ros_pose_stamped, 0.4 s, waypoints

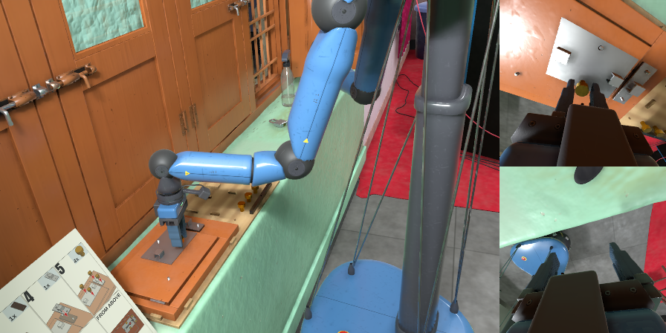R 379 -481 133, 0 0 -100, 0 -100 0, 94. L 454 422 72, 0 0 -100, 34 -94 0, 31. Base. Camera -230 1166 791, 45 -76 -47, -88 -47 -9
right_pose: {position: {x: 0.3792, y: -0.4812, z: 0.1331}, orientation: {x: -1.000, y: 0.001, z: 0.000, w: 0.000}}
right_gripper: {position: 0.0940}
left_pose: {position: {x: 0.4541, y: 0.4217, z: 0.0721}, orientation: {x: -0.985, y: -0.171, z: 0.000, w: 0.000}}
left_gripper: {position: 0.0306}
base: {forward: 0.0000, left: 0.0000, turn_left: 0.000}

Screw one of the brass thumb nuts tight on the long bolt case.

right_pose: {position: {x: 0.3791, y: -0.4811, z: 0.1332}, orientation: {x: -1.000, y: 0.001, z: -0.001, w: 0.000}}
left_pose: {position: {x: 0.4543, y: 0.4217, z: 0.0724}, orientation: {x: -0.795, y: -0.606, z: 0.001, w: 0.001}}
